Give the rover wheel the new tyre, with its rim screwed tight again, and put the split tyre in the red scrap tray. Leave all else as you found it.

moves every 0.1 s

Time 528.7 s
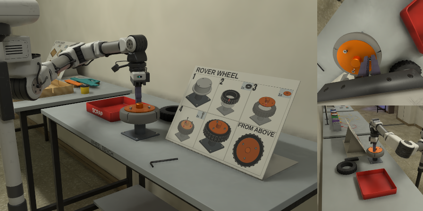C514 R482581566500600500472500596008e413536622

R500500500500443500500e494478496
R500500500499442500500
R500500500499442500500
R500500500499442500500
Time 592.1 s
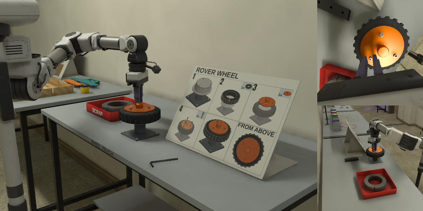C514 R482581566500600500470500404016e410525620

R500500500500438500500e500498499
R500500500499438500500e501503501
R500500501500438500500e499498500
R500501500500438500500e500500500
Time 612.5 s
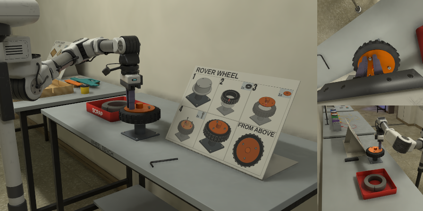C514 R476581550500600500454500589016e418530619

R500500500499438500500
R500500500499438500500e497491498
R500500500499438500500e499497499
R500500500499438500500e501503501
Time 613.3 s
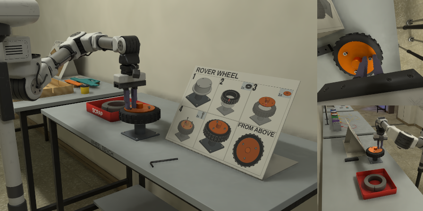C514 R476581550500600501417500444016e417525618

R500500500499438499500e499500500
R500500500499438500500e499499500
R500500500499438500500e501503500
R500500500500438500500e501499499
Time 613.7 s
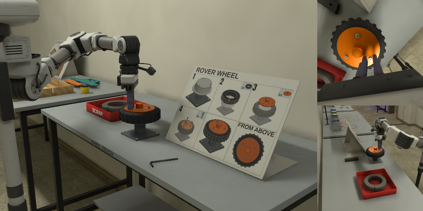C514 R476581550500600500503500400016e417526618

R500500500500438500500e501500500
R500500500500438500500e500497499
R500500500499438500500e500503501
R500500500499438499500e499498499
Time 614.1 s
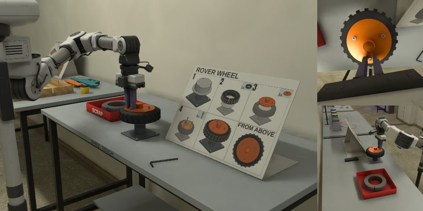C514 R476581550500600500580500440016e417525618

R500500500500438499500e500500500
R499500500500442500500e499496499
R500500500499463500500
R500500500500485500500
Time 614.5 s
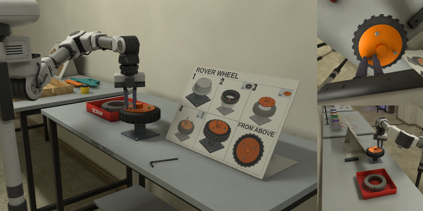C514 R476581550500600500600500509016e416524617

hold
hold
R500500500500501500484
hold
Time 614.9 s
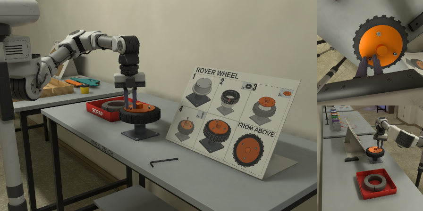C514 R476581550500600501599500514016e416523617

hold
hold
hold
hold
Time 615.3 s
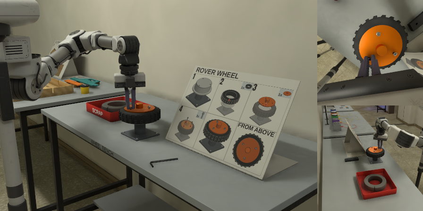C514 R476581550500600501599500514008e416523617

R500500500500504500500
R500500500500525501500
R500500500500547501500
R500500500500559500500e509527505
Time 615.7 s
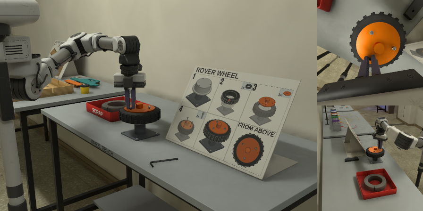C514 R476581550500600501598500480008e417527618

R500500500500562500500
R500500500500562500500
R500500500501562500500e505512501
R500500500501562500500e502504500
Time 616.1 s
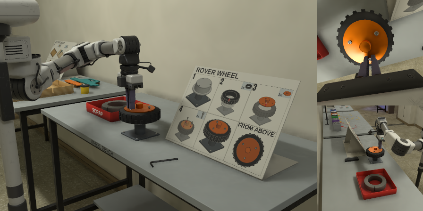C514 R476581550500600500545500411008e421536619

R500500500501562500500e501502500
R500500500500562500500e499500500
R500500500501562500500e500500500
R500500501501562500500e499498500
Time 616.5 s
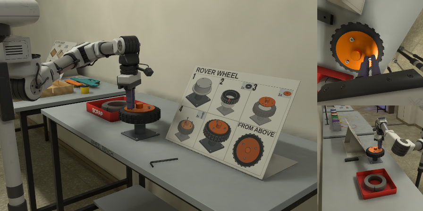C514 R476581550500600500459500409008e421537619

R500500501501562501500
R500500501501562501500e499497500
R500500501501562500500
R500500501501562500500e499498500
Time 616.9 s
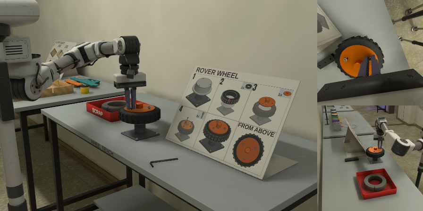C514 R476581550500600500406500465008e421537620

R500500501501562500500e500500500
R500500501501562500500e499498500
R500500501501562500500e499498500
R500500501501562500500e499498500
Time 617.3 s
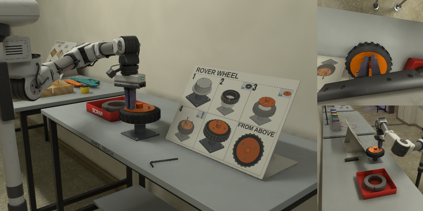C514 R476581550500600500421500561008e420537620

R500500501501562500500e500497499
R500500501501562500500e502502499
R500500501501562500500e500498499
R500500501501562500500
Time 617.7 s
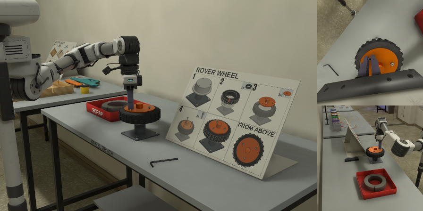C514 R476581550500600500499500600008e420537620

R500500501501557500500
R500500501501537500500
hold
hold
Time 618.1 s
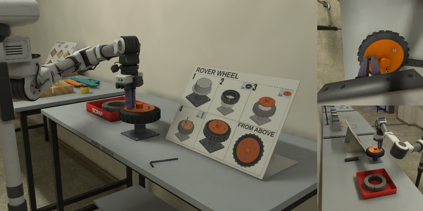C514 R476581550500600500551500586008e422541620

hold
R500500500501500500514
R500500500501500500508
R500500500500500500500
hold
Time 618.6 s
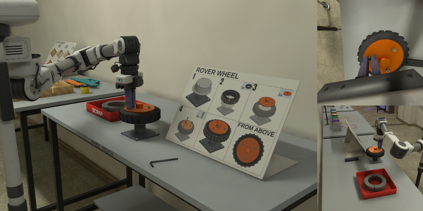C514 R476581550500600500551500586015e422541620

hold
hold
hold
hold
R500500500500487500500
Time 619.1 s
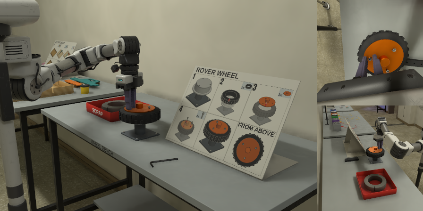C514 R476581550500600500551500586016e422541620

R500500500500463500500e495484499
R500500500500445500500
R500500500499439500500
R500500500499438499500
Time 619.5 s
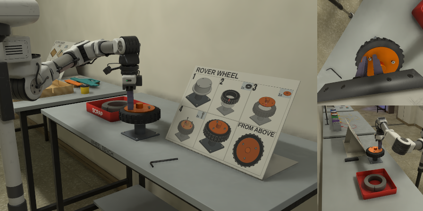C514 R476581550500600501486499599016e420533619

R500500500499438500500
R500499500499438500500
R500499500499438500500e496488497
R500500500500438500500e498494499
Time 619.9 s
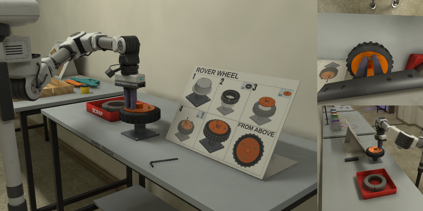C514 R476581550500600500414500551016e417525618

R500501500500438500500e501501500
R500500500500438499500e499498500
R500500500499438499500e500501500
R500500500499438500500e500503501
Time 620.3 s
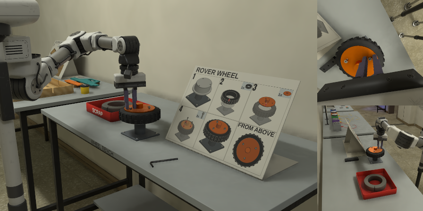C514 R476581550500600501407500464016e417525618

R500500500499438500500e500501500
R500500500500438500500e500500500
R500499500500438500500e500498500
R500500500499438499500e501504501
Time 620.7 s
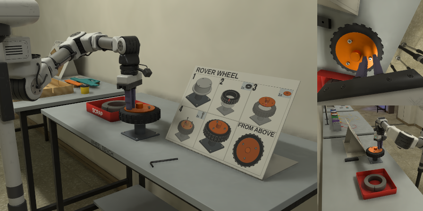C514 R476581550500600501470500405016e417525618

R500500500499438499500e499498499
R500501500499438500500e500501500
R500500500500438500500e500498499
R500500500500438500500e502504501
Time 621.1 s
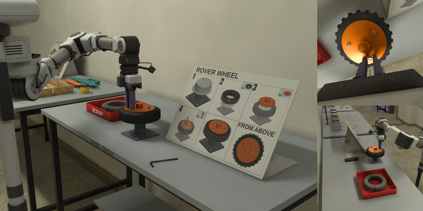C514 R476581550500600500556500417016e417525618

R500500500500438500500e500497499
R500500500499438500500e500501500
R500500500499438500500e498494498
R500500500500451500500
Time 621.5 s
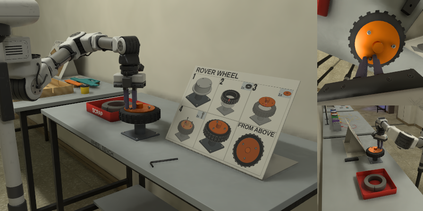C514 R476581550500600500598500481016e416525618

R500499500500475500500
hold
hold
R500501500500500500500
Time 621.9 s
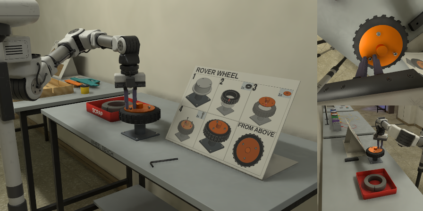C514 R476581550500600500599500514016e415522617

hold
R500500500
R500500500500500500484
hold
R500500500
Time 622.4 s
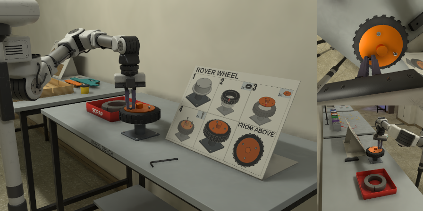C514 R476581550500600500599500515009e415522617

hold
hold
hold
R500500500500514500500
R500500500501538500500e506518505
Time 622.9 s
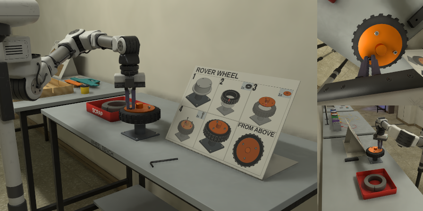C514 R476581550500600500600500507008e416523617

R500500500501555500500
R500500500500561500500
R500500500500562500500
R500500500501562500500e509524503
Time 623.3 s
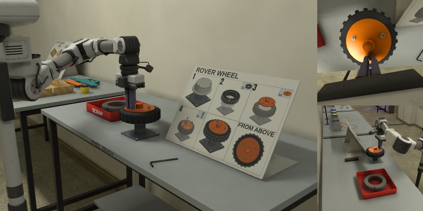C514 R476581550500600500564500423008e419532619

R500500500501561500500e505514502
R500500500501562500500e502504500
R500500501501562500500
R500500501501562501500e500500500
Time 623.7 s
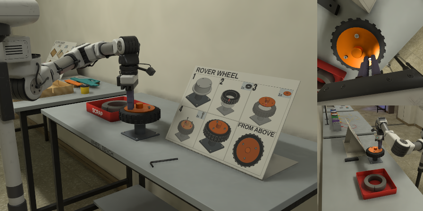C514 R476581550501600500480501402008e421537620

R500500501501562501500
R500500500501562500500e499495499
R500500501500562500500
R500500501501562500500e499498500
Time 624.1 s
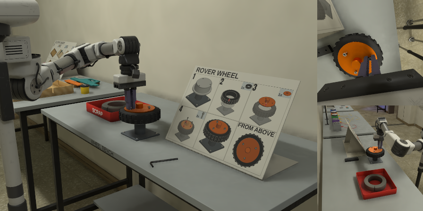C514 R476581550500600500411500455008e421537620

R500500501501562500500e500498499
R500500501501562500500e499493498
R500500501501562500500e500498499
R500500501501562500500e501500499
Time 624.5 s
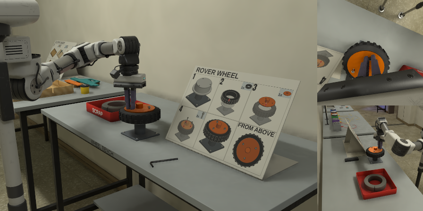C514 R476581550500600500409500542008e420537620

R500500501501562500500e501500499
R500500501501562500500e502504500
R500500501501562500500e500498499
R500500501501562500500
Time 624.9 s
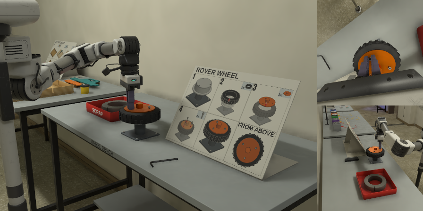C514 R476582550500600499476501597008e420537620

R500500501502562500500e500496499
R500500501502562500500e501498499
R500500501501548500500
R500500501500525500500
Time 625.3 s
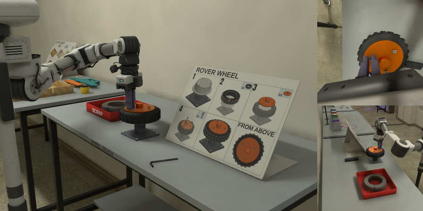C514 R476582550500600500550500587008e421538620

hold
hold
hold
R500500501501499500514
R500500500501499500508
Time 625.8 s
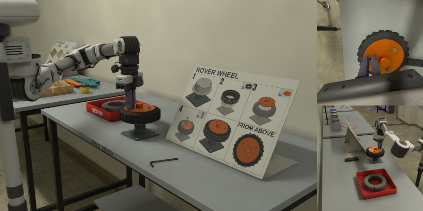C514 R476582550500600500552500586008e421539620

hold
hold
hold
R500500500
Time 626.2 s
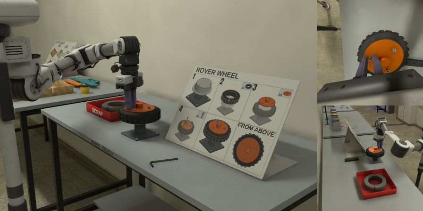C514 R476581550500600501551499586016e421539620

hold
hold
R500500500500487500500
R500500500499463500500
R500500500499445500500
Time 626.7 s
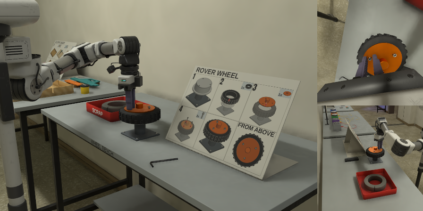C514 R476582550500600500519500598016e421537619

R500500500499439500500
R500499500499438500500e491474496
R500500500500438500500
R500500500500438500500e496486497
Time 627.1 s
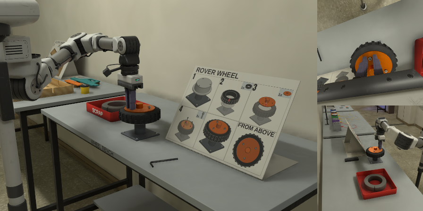C514 R476582550500600501435499576016e417526618

R500500500499438499500e497495499
R500500500499438499500e499501501
R500500500499438500500e499498500
R500500500499438500500e501504501
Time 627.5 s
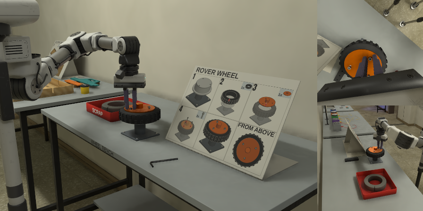C514 R476582550500600500400500497016e417525618

R500500500500438500500e500498499
R500500500500438500500e501501500
R500499500500438500500e501501500
R500500500499438499500e500503501
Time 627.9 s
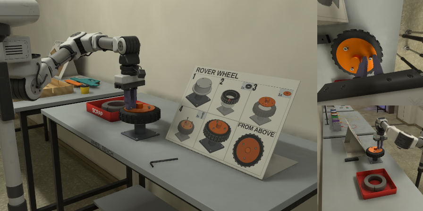C514 R476581550500600501440500420016e417525618

R500500500499438499500e499500500
R500500500499438500500e499500500
R500500500500438500500e500498499
R500500500500438500500e500497499
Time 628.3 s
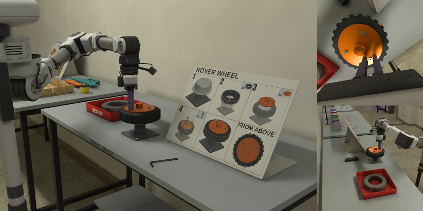C514 R476581550500600501525501403016e417525618

R500500500500438500500e501502501
R500500500499438500500e500500500
R500500500499438499500e500501500
R500500500500438499500e499497499
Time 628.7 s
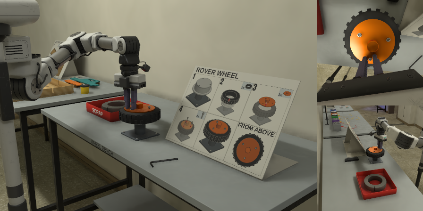C514 R476581550500600500591500460016e417525618

R500500500500438500500
R500500500499451500500
R500500500499475500500
R500500500500493500500
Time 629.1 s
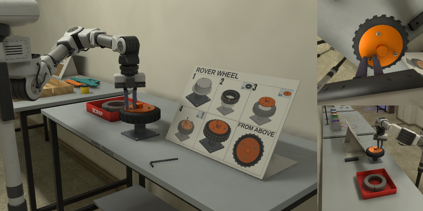C514 R476582550500600500599500514016e415520616

R500500500
hold
R500500500500500500484
R500500500
hold
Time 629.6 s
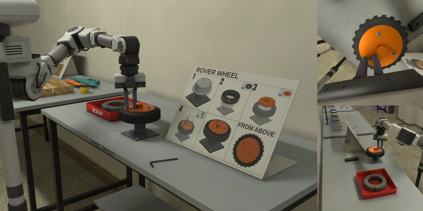C514 R476581550500600500599500515016e415520616

hold
hold
hold
R500500500500514500500e503510503
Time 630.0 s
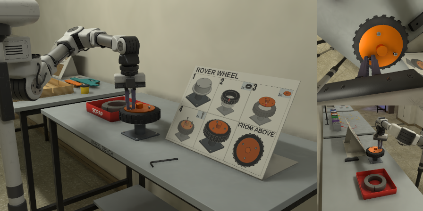C514 R476581550500600501599500513009e415520616

R500500500500538500500
R500500500500555500500
R500500500501561500500
R500500500501562500500e510527505
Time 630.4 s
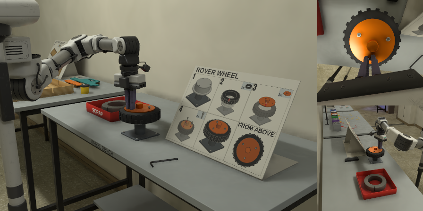C514 R476582550500600501579500439008e418528618

R500500500501562500500
R500500500500562501500
R500500500500562501500e503511502
R500500500501562500500e501502500
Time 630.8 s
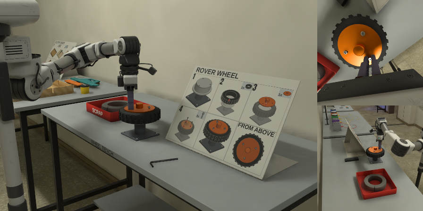C514 R476582550500600500513500401008e421537620

R500500501501562500500e500500500
R500500501501562500500e499501501
R500500501500562500500e499500500
R500500501501562500500e498496500
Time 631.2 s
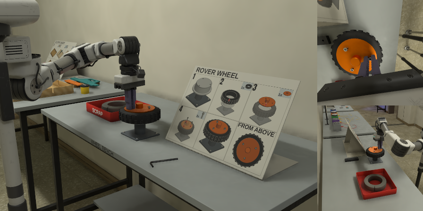C514 R476582550500600500431500428008e421537620

R500500501501562500500
R500500501501562500500e500498499
R500500501501562501500
R500500501501562500500e499495499
